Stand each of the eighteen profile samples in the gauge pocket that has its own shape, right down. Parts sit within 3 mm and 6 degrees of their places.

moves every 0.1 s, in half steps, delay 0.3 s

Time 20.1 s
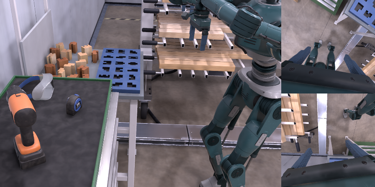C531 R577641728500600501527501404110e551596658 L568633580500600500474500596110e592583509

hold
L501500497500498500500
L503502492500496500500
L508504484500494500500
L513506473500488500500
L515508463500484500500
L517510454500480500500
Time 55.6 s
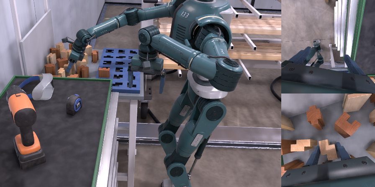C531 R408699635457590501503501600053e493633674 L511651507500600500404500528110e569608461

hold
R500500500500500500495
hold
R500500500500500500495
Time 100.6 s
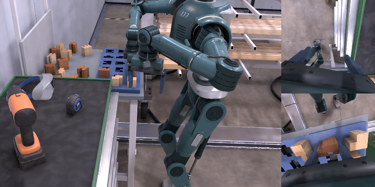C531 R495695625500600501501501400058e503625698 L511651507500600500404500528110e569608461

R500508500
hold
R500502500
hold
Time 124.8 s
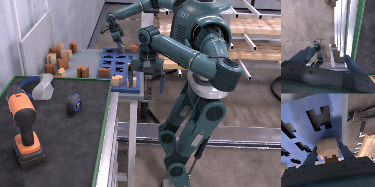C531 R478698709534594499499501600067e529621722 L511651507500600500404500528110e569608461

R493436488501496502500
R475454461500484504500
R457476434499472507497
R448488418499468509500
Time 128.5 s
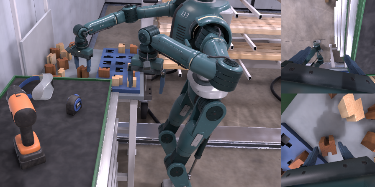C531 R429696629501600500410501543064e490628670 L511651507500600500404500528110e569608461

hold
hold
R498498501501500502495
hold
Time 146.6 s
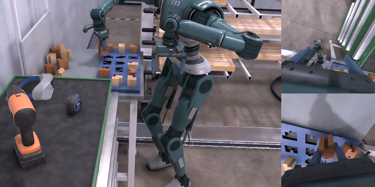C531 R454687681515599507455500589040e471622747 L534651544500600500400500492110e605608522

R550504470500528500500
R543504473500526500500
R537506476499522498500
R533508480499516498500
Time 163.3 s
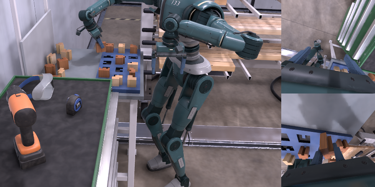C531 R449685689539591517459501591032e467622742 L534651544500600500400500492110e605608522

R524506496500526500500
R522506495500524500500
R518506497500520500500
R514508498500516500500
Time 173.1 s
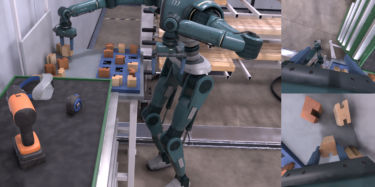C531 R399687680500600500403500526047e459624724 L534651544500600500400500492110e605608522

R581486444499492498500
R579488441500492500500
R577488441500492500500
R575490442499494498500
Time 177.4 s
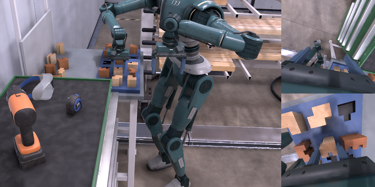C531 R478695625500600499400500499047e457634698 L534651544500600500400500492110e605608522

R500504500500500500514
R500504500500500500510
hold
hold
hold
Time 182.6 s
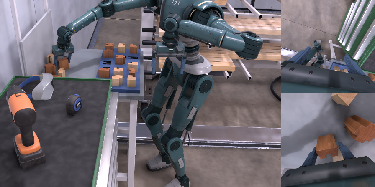C531 R395699653481594528417500444062e456627690 L534651544500600500400500492110e605608522

R500500500500500500495
hold
hold
R500500500500500500495
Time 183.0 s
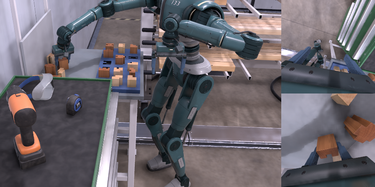C531 R395699653481594528417500444054e456627690 L534651544500600500400500492110e605608522

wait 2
R500482500
R502462499500502500500
R510456498500508500500
R521462498500516500500
R532474499500524500500
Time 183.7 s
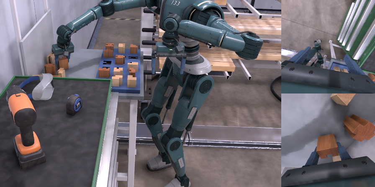C531 R395696653481594528417500444054e456626690 L534651544500600500400500492110e605608522

R543484499500532500500
R549492497502536499500
R550494496499536498500
R550494496499536498500
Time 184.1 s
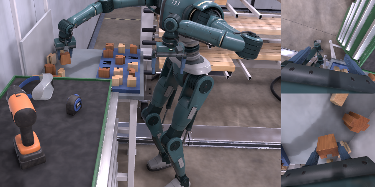C531 R401689653485594530410500456054e455622693 L534651544500600500400500492110e605608522

R547494498500536500500
R549496497500536500500
R550496496502536499500
R549496497502536499500
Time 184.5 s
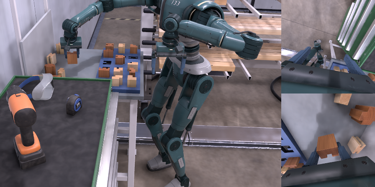C531 R412687652494594533401500483054e455622696 L534651544500600500400500492110e605608522

R549496497499536498500
R547498498499536498500
R548498500500536500500
R549500497500536500500
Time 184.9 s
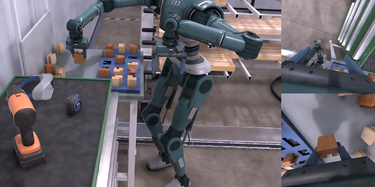C531 R423687651504594534401500511054e455623698 L534651544500600500400500492110e605608522

R549498497500536500500
R549498497500536500500
R550498494500536500500
R549500492499536498500
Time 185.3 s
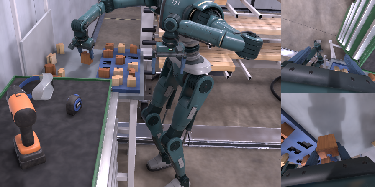C531 R434686651513594531407500538054e455625702 L534651544500600500400500492110e605608522

R547500493499534498500
R548500495500534500500
R548498495500536500500
R547500493502536499500
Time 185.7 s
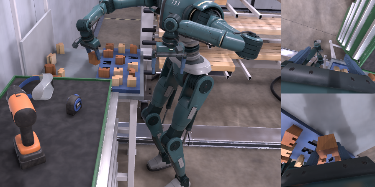C531 R445686650521594526421500561054e456627706 L534651544500600500400500492110e605608522

R546502491501536497500
R547502493499536498500
R550500496500536500500
R549502497500536500500
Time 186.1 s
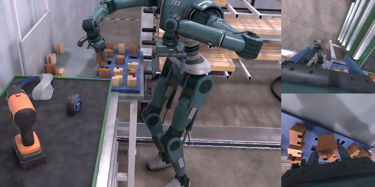C531 R455686648527594520441500581054e457629710 L534651544500600500400500492110e605608522

R543502495500534500500
R541504494500532500500
R539504494500530500500
R535504496499526498500
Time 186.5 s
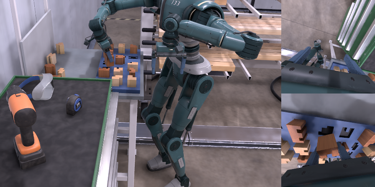C531 R466687647532594512465500594054e458631715 L534651544500600500400500492110e605608522

R528504495499524498500
R524504494500520500500
R523506497500518500500
R517512499500514500500
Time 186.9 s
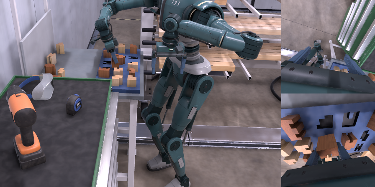C531 R474687646534594504486501599054e460633719 L534651544500600500400500492110e605608522

R511514500500508500500e502500504
R506516500500504500500
R503514501
hold
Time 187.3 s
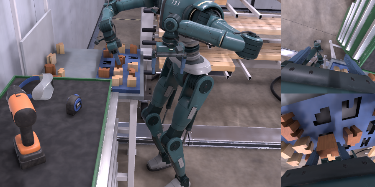C531 R478690646534594500499500600054e461635721 L534651544500600500400500492110e605608522

R500502500
hold
hold
R499504498
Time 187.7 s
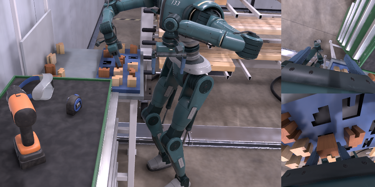C531 R479692646534594500500500600054e461635721 L534651544500600500400500492110e605608522

R501508497
R501510497
R499510498
hold
hold
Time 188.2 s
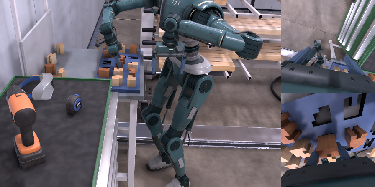C531 R479693645534594500500501600054e461636720 L534651544500600500400500492110e605608522

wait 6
R500502500
R500506500
R500512500
R500514500
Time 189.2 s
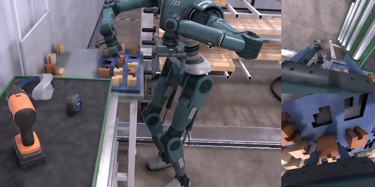C531 R479694645534594500500500600054e461636720 L534651544500600500400500492110e605608522

R500512500
R500508500
hold
hold
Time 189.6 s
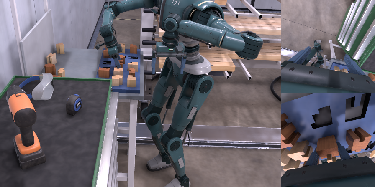C531 R479696645534594500500500600054e462637720 L534651544500600500400500492110e605608522

R499502498500500500514
R499502498500500500513
hold
hold
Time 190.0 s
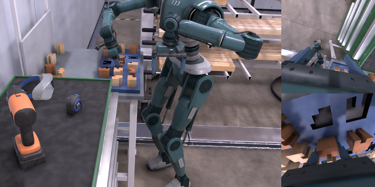C531 R479697645534594500500500600054e462638720 L534651544500600500400500492110e605608522

hold
hold
R501480502
R501460502
R497444499
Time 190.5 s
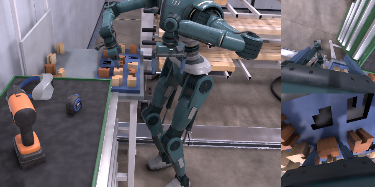C531 R479698645534594500500500600067e462638720 L534651544500600500400500492110e605608522

R487438499501500502497
R452454494501502513500
R417476487499502524500
R397488483499502529500
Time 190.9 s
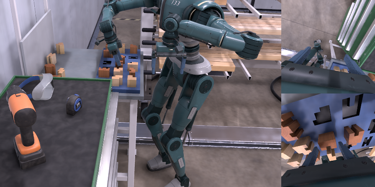C531 R478688645534594499500501600066e461635720 L534651544500600500400500492110e605608522

R393492482502502530495
R393494484502502530500
R392496485501502532500
R392500487501502532500
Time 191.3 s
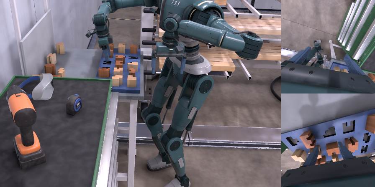C531 R459683642517599499502501600059e458629718 L534651544500600500400500492110e605608522

R394502486502502530500
R395500483502502530500
R396500485501504532497
R395500488501504532500e494488470
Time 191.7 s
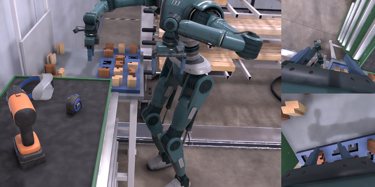C531 R436682639494600500503500600059e457626713 L534651544500600500400500492110e605608522

R395500488502502532500
R399500486502502530500
R406502488501500528500
R416504490502500525500
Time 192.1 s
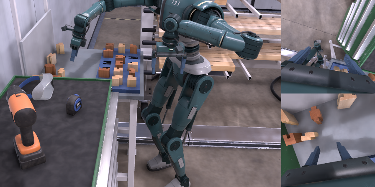C531 R413682636471596501506500600056e455624706 L534651544500600500400500492110e605608522

R423506493501502523500
R434508493500502522500
R447510492501500519500
R460516493501500513500
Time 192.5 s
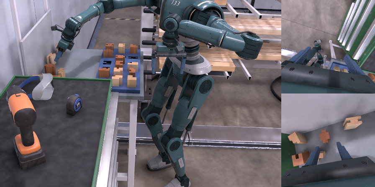C531 R393682633454589503507500600056e455624697 L534651544500600500400500492110e605609522

R474522496501500508500
R487522499500500504500
R496518502
R500512500
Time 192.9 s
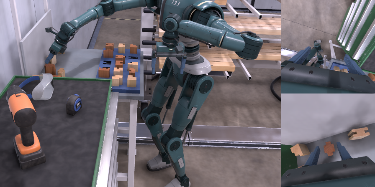C531 R382685632444583504508500600056e456626690 L534651544500600500400500492110e605609522

hold
hold
hold
R502508499500498500500
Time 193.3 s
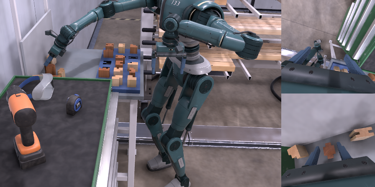C531 R381688632443582504508500600056e456628688 L534651544500600500400500492110e605609522

R503516501
R503526501
R500532500
R500532500
R501528502
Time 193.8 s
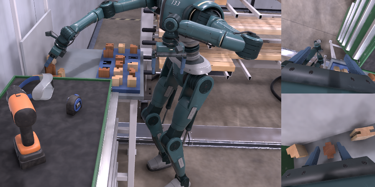C531 R381690632443582504507500600056e457629688 L534651544500600500400500492110e605609522

R500522500
R500514500
R500506500
hold
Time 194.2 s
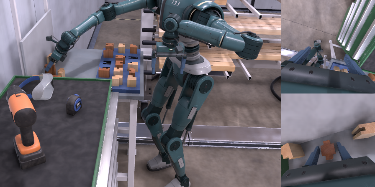C531 R381696632443582504507500600056e458632687 L534651544500600500400500492110e605609522

hold
R500500500500500500495
hold
hold
R500500500500500500495
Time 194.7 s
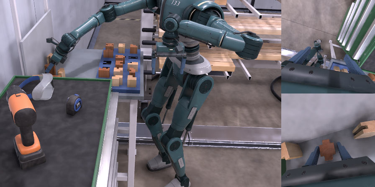C531 R381698632443582504507500600056e458633686 L534651544500600500400500492110e605609522

hold
R500500500500500500495
hold
R500500500500500500495
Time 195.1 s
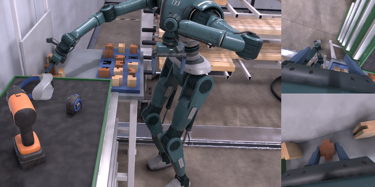C531 R381698632443582504507500600046e458633686 L534651544500600500400500492110e605609522

hold
R500500500500500500495
hold
hold
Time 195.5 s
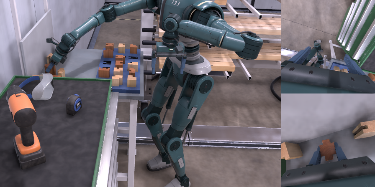C531 R381698632443582504507500600040e458633686 L534651544500600500400500492110e605609522

R500480500
R500458500500498500500
R504444498500496500500
R509444501500492500500
R522458506500482500500
R537478510502470499500
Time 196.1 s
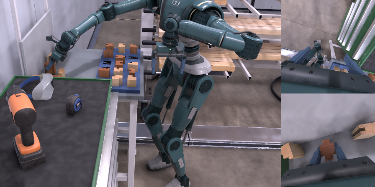C531 R381694632443582503506500600040e457631688 L534651544500600500400500492110e605609522

R543488510500464500500
R544492507499464498500
R546494507499464498500
R546494507500462500500
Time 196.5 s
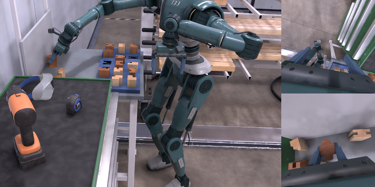C531 R386685633443582496492500600040e455626699 L534651544500600500400500492110e605609522

R546496507500462500500e507484553
R547496508500464500500e510488550
R546494507500464500500e511490547
R546496507499464498500
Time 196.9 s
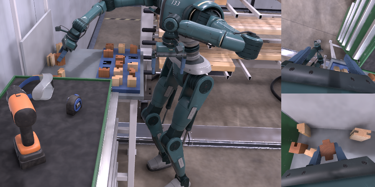C531 R396683635446582480464500593040e456625713 L534651544500600500400500492110e605609522

R547494508499464498500
R548494510500464500500
R546496511500462500500
R545496509502462499500
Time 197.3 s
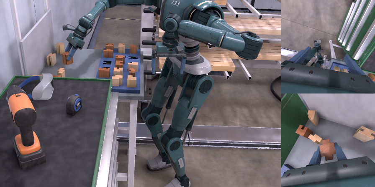C531 R407682637454582466440500580040e459622724 L534651544500600500400500492110e605609522

R546494511502464499500
R549496512500464500500
R549498512500464500500
R549500512499464498500
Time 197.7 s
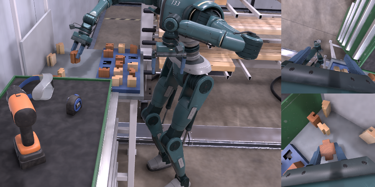C531 R417681639466582454420500560040e462621733 L534651544500600500400500492110e605609522

R548500510499462498500
R546498511500462500500
R546496511500464500500
R547496513500464500500
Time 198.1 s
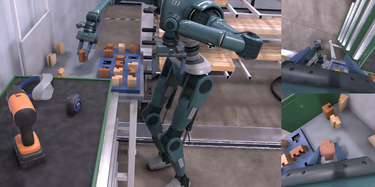C531 R428680642480582447406500535040e466620740 L534651544500600500400500492110e605609522

R547498513500462500500
R547498515500462500500
R550496516500464500500
R552496515500464500500e506490508
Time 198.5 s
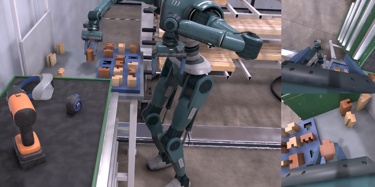C531 R439680645495582443400500508040e469619744 L534651544500600500400500492110e605609522

R550498516502462499500e506494508
R548498517502462499500e505500507
R548500517500464500500
R547498515500464500500
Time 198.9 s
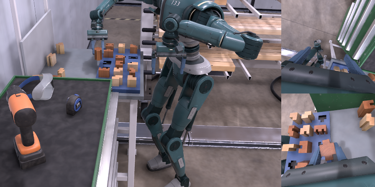C531 R450679648511582444402499479040e471618747 L534651544500600500400500492110e605609522

R547498515500464500500
R547500515500464500500
R548498517499464498500
R550498516501462497500
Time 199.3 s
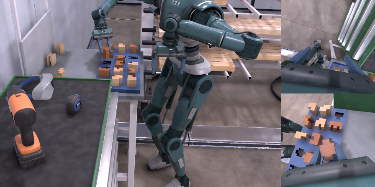C531 R460679652527582450412499453040e472619748 L534651544500600500400500492110e605609522

R548498517502462499500
R547498515500464500500
R546498517500464500500
R547498519500464500500
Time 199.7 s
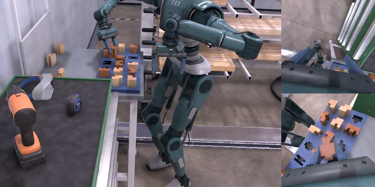C531 R471678656540582459429500430040e472619748 L534651544500600500400500492110e605609522

R545500518500464500500
R543500519500464500500e491494489
R543502519502464499500e488494488
R543502519500464500500e491502489
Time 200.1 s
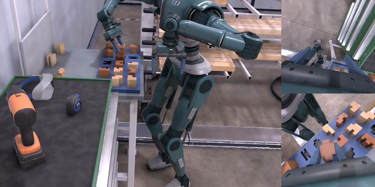C531 R481678660550582472451499413040e471620747 L534651544500600500400500492110e605609522

R542502517500466500500
R539504516500470500500
R531510513500474500500
R524516511502478499500
